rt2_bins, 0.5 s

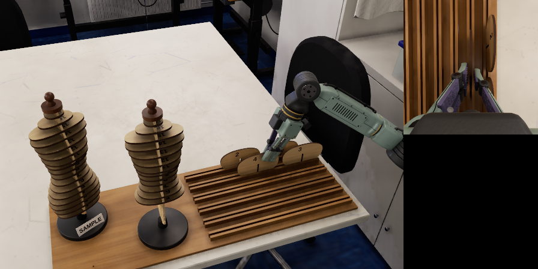R 518 527 87, -19 32 -93, 85 52 0, 12. Base. Camera -487 493 950, 76 18 -62, 23 -97 0

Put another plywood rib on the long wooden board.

0 108 132 160 137 114 128 229 128 128 128
